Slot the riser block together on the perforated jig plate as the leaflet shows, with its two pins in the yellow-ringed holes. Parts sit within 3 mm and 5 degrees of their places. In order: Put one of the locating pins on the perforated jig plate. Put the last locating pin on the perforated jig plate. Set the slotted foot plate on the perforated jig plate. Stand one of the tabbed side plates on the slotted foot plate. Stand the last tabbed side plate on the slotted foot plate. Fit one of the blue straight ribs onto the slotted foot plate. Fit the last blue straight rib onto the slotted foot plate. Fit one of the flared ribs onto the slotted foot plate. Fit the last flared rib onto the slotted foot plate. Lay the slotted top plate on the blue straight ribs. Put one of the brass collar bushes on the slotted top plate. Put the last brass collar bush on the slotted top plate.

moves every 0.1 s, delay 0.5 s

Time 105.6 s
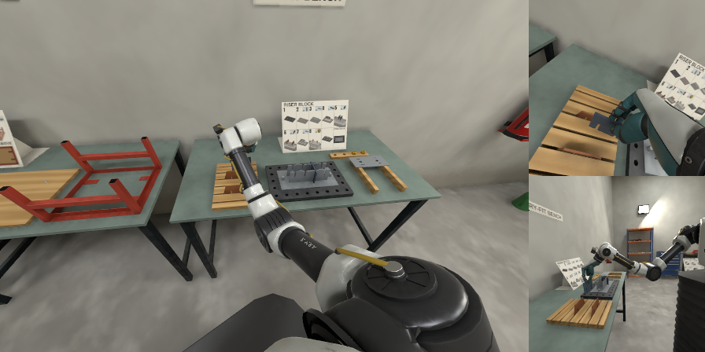C543 R480617404479598502508500600000t515538624i523552626m506553625r490543556l478542551e512608312 E468542

R550497505501528499500
R550497505501528499500
R551497505501528499500
R550497505500528499500
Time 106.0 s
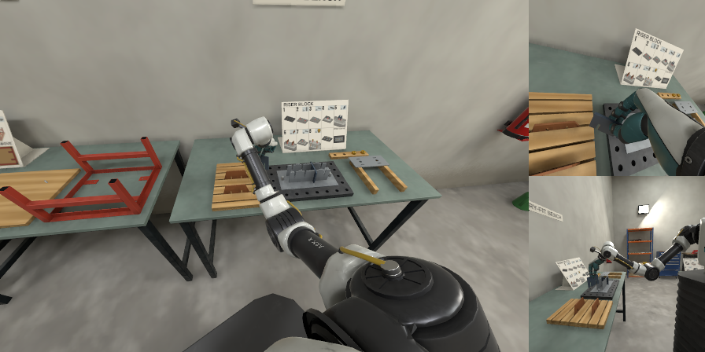C543 R501616407482598511545499589000t515538624i523552626m506553625r490543556l478542551e520610314 E468542

R549497505500528499500
R547497505501527499500
R541499504501523499500
R533502503500519499500
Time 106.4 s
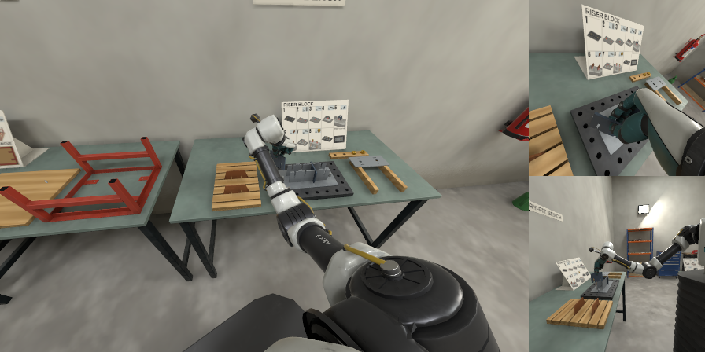C543 R521616410488598517576498565000t515538624i523552626m506553625r490543556l478542551e528608317 E468542

R522507501500513499500
R512512500500507499500
R505509498
R501502498500501500500
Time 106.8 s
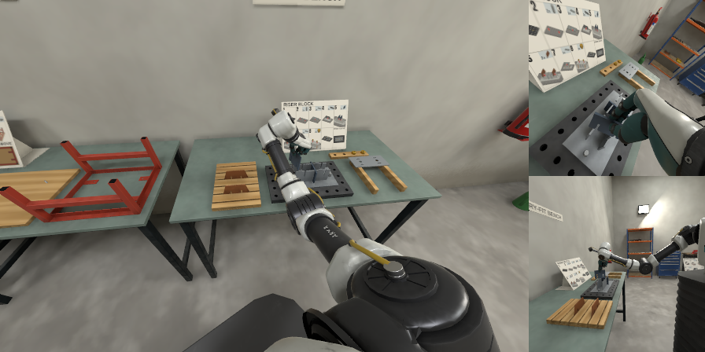C543 R542616413496598521595497531000t515538624i523552626m506553625r490543556l478542551e533603322 E468542

hold
hold
hold
R500499498
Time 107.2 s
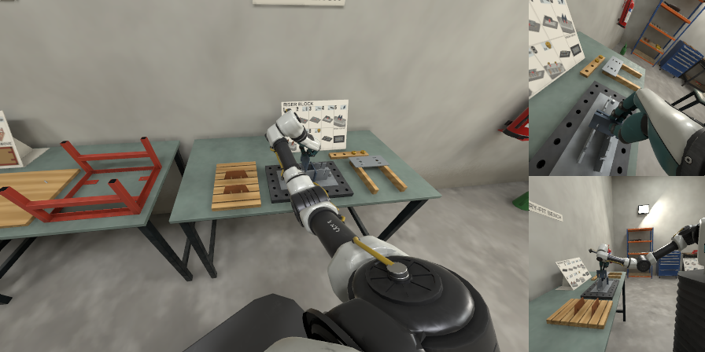C543 R552620415501598521599496512000t515538624i523552626m506553625r490543556l478542551e535599325 E468542

R500501498501501499500
R500503497501502498500
R499503498
R499503498
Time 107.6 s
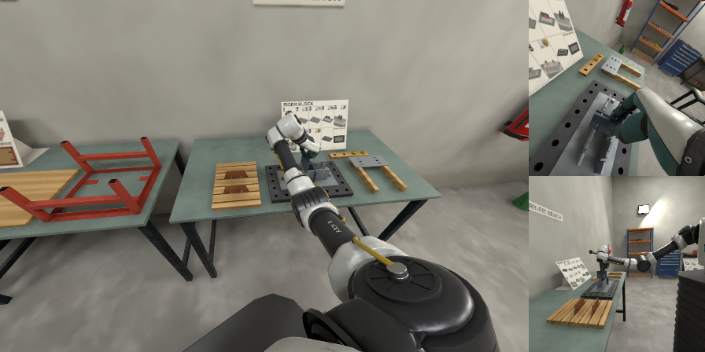C543 R552621415501598521599496511000t515538624i523552626m506553625r490543556l478542551e536599325 E468542

R499503498
R500503498
R500503498
R500503498
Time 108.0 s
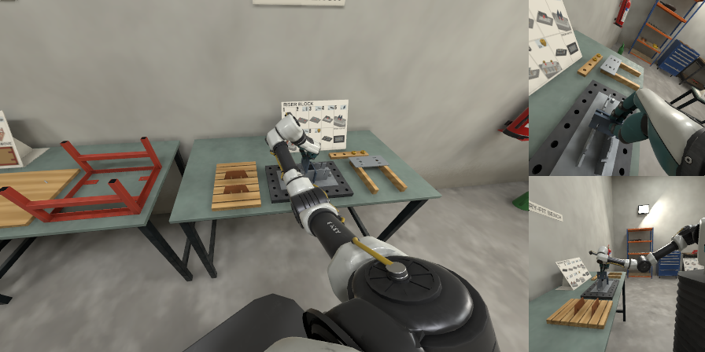C543 R552623414503598522599495509000t515538624i523552626m506553625r490543556l478542551e535600324 E468542

R499503498
R499503498
R500503498
R500504498
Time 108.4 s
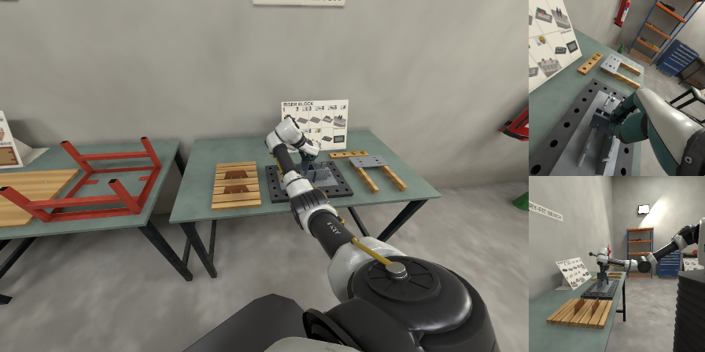C543 R552625414504598522599494509000t515538624i523552626m506553625r490543556l478542551e535601324 E468542

R500503498
R499503498
R499503499
R499503499
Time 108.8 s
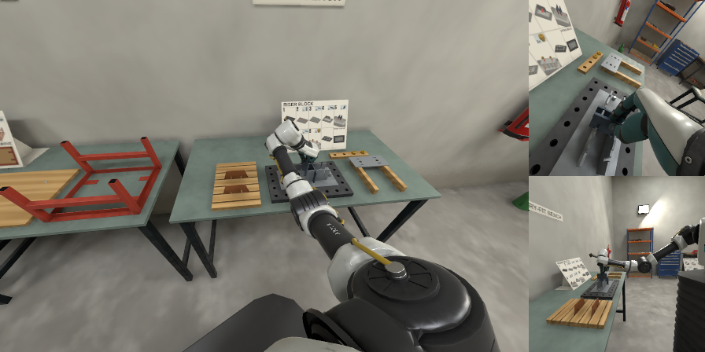C543 R552628414504598522599494509000t515538624i523552626m506553625r490543556l478542551e535601323 E468542

R500503499
R500503498
R500503498
R500503498
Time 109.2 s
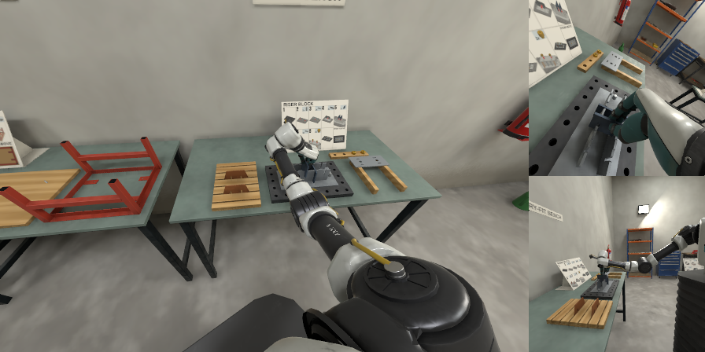C543 R552630414504598521599494509000t515538624i523552626m506553625r490543556l478542551e535602323 E468542

R500503498
R499503498
R499503498
R500503498
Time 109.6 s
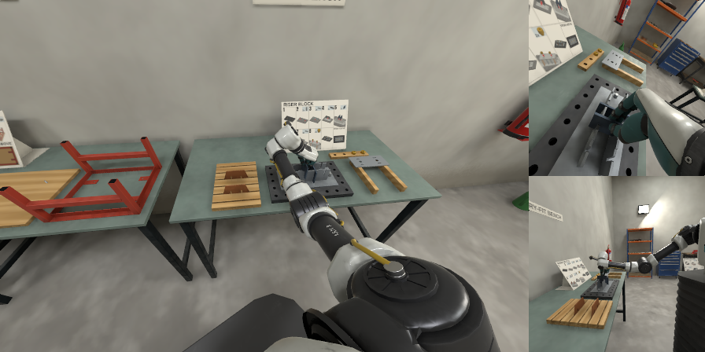C543 R552633414504598522599494509000t515538624i523552626m506553625r490543556l478542551e535602322 E468542

R500503498
R500503498
R500503498
R500503498
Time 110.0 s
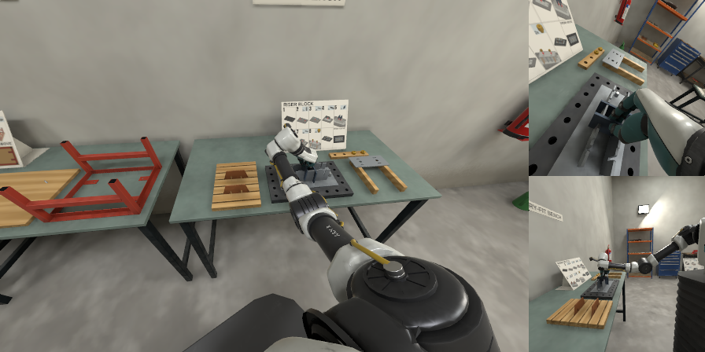C543 R552635414503598522599494509000t515538624i523552626m506553625r490543556l478542551e535603322 E468542

R500503498
R500503498
R500503498
R500502498
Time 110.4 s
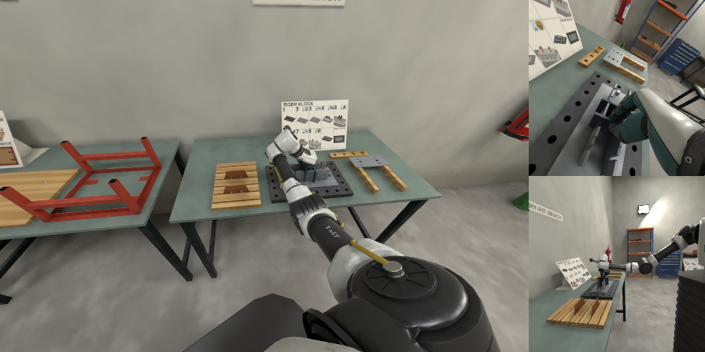C543 R552637414504598522599494509000t515538624i523552626m506553625r490543556l478542551e535604322 E468542

R500501498
hold
hold
R500499499t502513495i498493497m500495497
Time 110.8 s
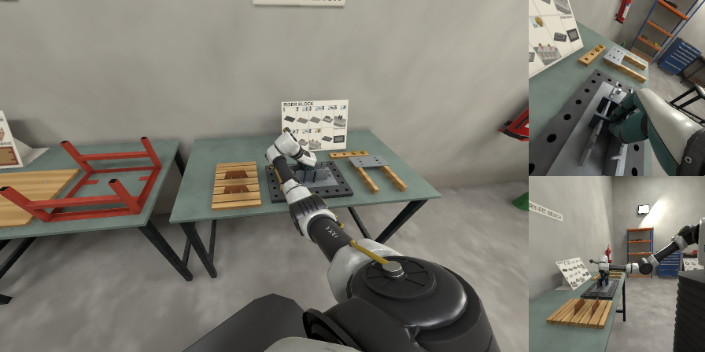C543 R552640414503598522599494509000t515538624i523552626m506553625r490543556l478542551e535604321 E468542

Rt501504499i500498499m500498499
Rt500499500i500501500m500501500
Rt500497500i500504500m500504500
Rt500495500i499506500m500506500r500500501
Rt500487500i500516500m500513501r500497503l500500503
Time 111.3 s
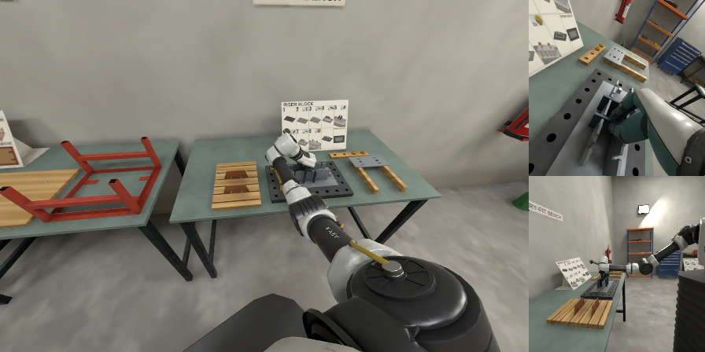C543 R552641415504598522599494509000t515538624i523552626m506553625r490543556l478542551e535604321 E468542

Rt500490500i501512500m500510501r500498506l500499504
Rt500496500r500499504l501497504
Rr500500503l501498504
Rr500500502l501499504
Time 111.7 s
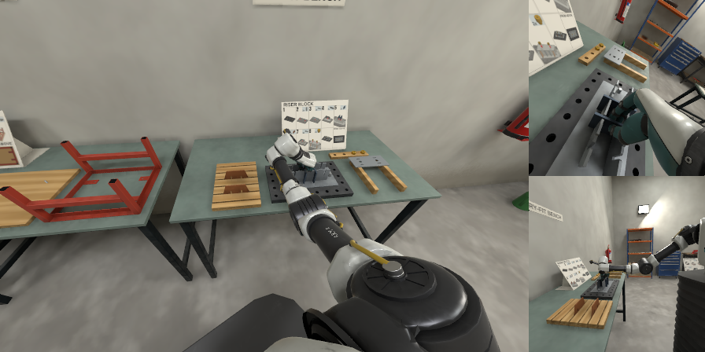C543 R553641415503598522599494509006t515535624i523555626m506556625r490543556l478542551e535604322 E468542

R500497498r500500502
R500493498r500500502
R499486498i500499500r500500502l500500501
R497473498500498500500r500500502
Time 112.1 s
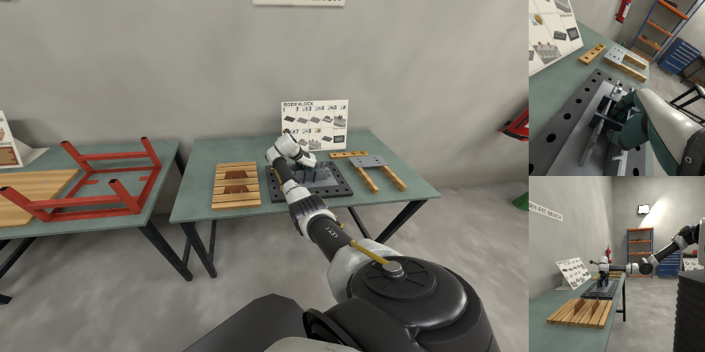C543 R552641415504598522599494509027t515525624i524568626m506567626r490541561l478539556e535604321 E468542

R490465496500495500500r500500502
R475472491500486500500
R459485486499477501500
R450495483499472501500
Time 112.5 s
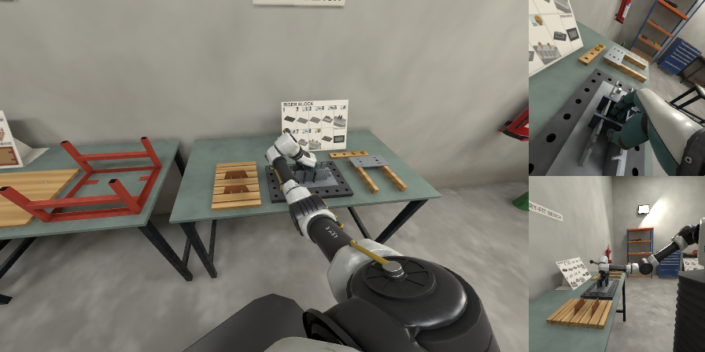C543 R552640414504598522599494509026t515526624i524568626m506567626r490540564l479539559e535604321 E468542

R448497484499471501500
R449499484499470501500
R449498484499471501500
R449499484499471501500
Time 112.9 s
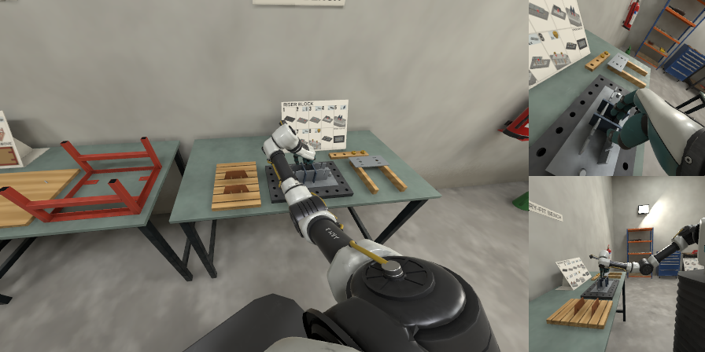C543 R546629412501598522597495522026t515526624i524567626m506567626r490540566l479539560e535605321 E468542

R448499484499471501500
R449498485499471501500
R449498484499471501500
R449498484499470501500
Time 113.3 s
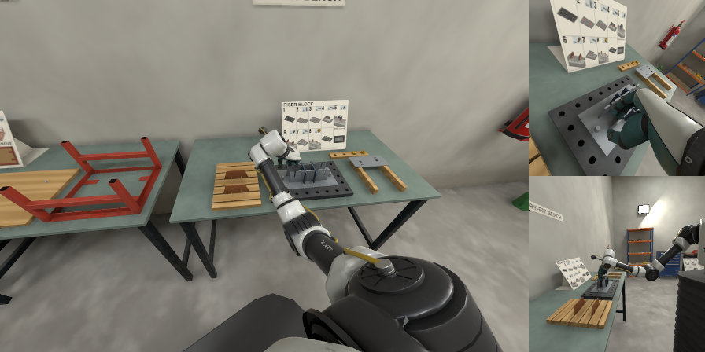C543 R525629406491598518581496559026t515526624i524567626m506567626r490540566l479539560e531614312 E468542

R449498484499470501500
R448498485499471502500
R450501485499472502500
R456511487500475501500
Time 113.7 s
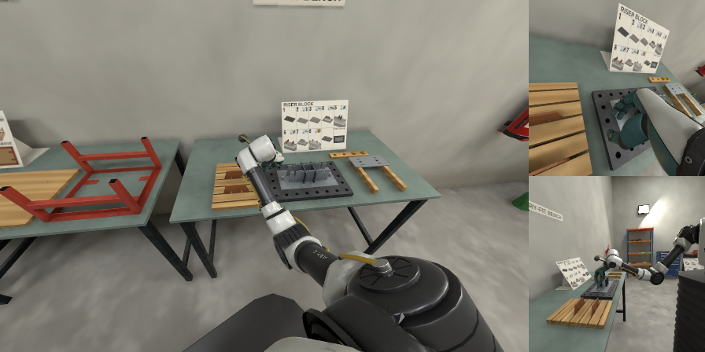C543 R504629400484598512551498586026t515526624i524567626m506567626r490540566l479539560e524618306 E468542

R467520489500481501500
R480525493500489501500
R492524496500495501500
R498514498
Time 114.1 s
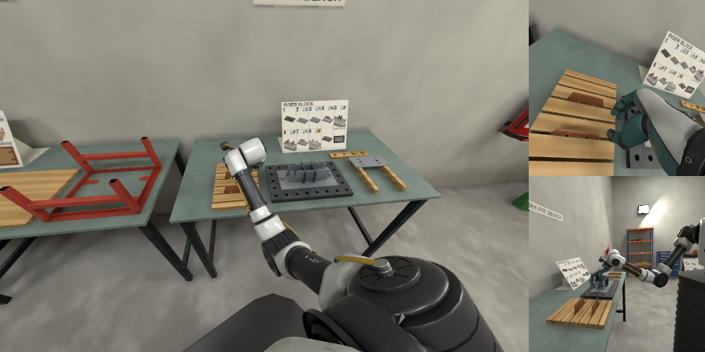C543 R483629394480598503513500599026t515526624i524567626m506567626r490540566l479539560e517619302 E468542

R500504499500500500500
hold
hold
R500499498t500501500i500498500m500498500
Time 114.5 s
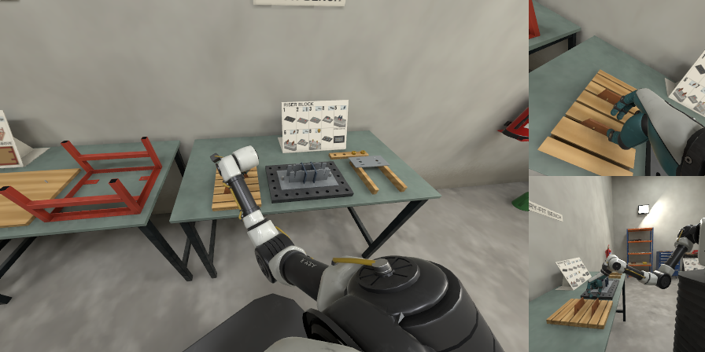C543 R472637391479598498489500599026t515526624i524567626m506567626r490540566l479539560e512620299 E468542

R500505498t500505500i500494500m500494500
R499511498i500494500
R499514498t500504500i500494499m500494499
R499512498t500504500i500494499m500494499
R500506498501500499500t500504500i500495500
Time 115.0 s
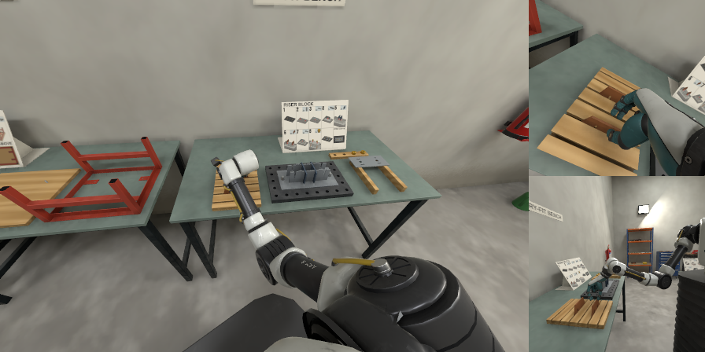C543 R471640391479598497489500599026t515526624i524567626m506567626r490540566l479539560e513621298 E468542

Rt500504500i500496500m500496500
Rt500504500i500496500m500496500
R499499499t500504500i500495500m500496500
Rt500504500m500496500
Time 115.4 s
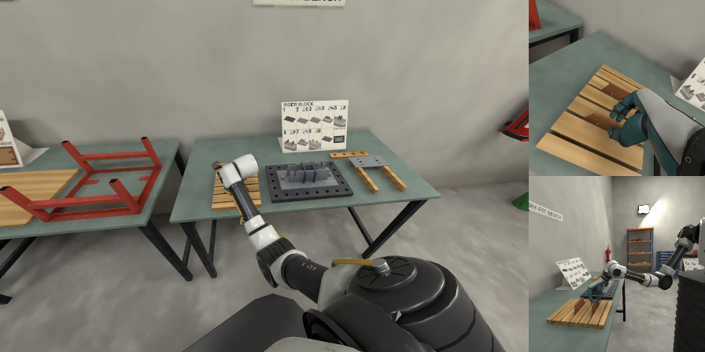C543 R471645390479598497489500599013t515531624i524559625m506560625r490540566l479539560e513621296 E468542

Rt501507498i499498499m500498499r500500499
Rt502514495i498495497m500496497r500500497l500500498
Rt502520492i498492496m500493495l501500497
Ri498491496r500500497
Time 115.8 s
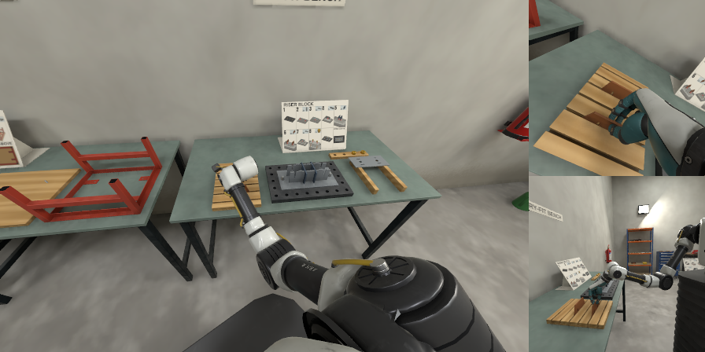C543 R471646390480598498489500599003t515536624i524554625m506554625r490540566l479539560e513622296 E468542

Ri498490496m499490496r500500497l501501497
hold
Ri497490496r500500497l500500498
Rm499491495l500500498
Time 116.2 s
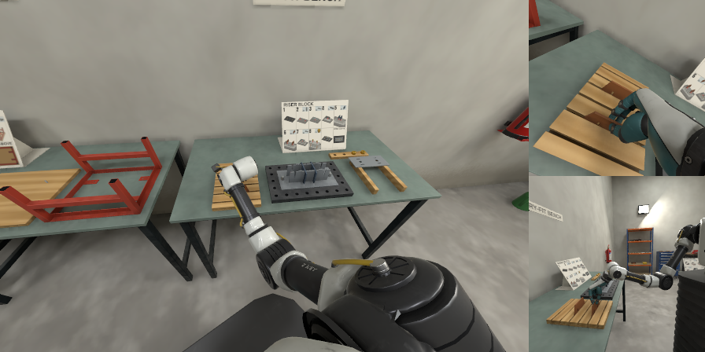C543 R471646390480598498489500599001t515538624i524553625m506554625r490540564l479539558e513622296 E468542

Rt503518493
hold
Rr499501499
hold
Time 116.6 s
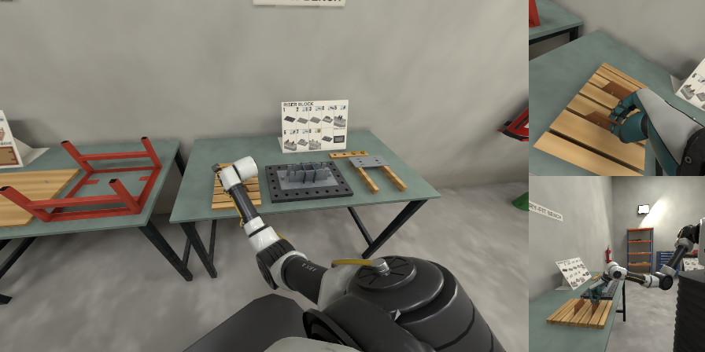C543 R471646390480598498489500599000t515538624i524553625m506553625r491540561l479540555e513622296 E468542

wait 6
R500487499
R500475499
R500457500
R501445499
R508437501500504500500
R519441503500509500500
R538459508500516500500
